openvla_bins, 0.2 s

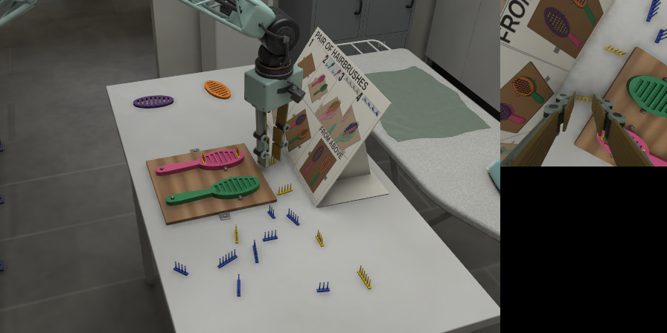R 52 -32 1480, -1 80 60, -75 39 -53, 37. Base. Camera 1779, 1 -80 -60

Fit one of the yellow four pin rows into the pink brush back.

128 128 128 128 128 128 0 128 128 128
